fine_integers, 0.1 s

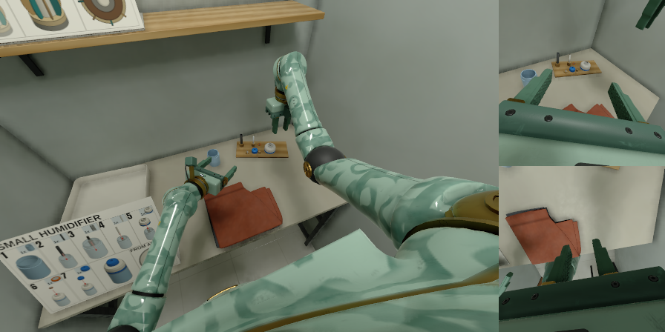R 539 -347 351, 0 0 -100, 0 -100 0, 34. L 507 -103 291, 64 -71 -30, -74 -67 0, 90. Base. Camera 88 -30 789, 58 -25 -77, -39 -92 0
53880,-34680,35076,31402,15,37,3399,50695,-10272,29135,20130,-8936,14856,9000,0,0,0

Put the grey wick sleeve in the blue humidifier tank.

53904,-34687,32950,31398,11,36,3399,50717,-10279,27013,20138,-8942,14847,9000,0,0,0
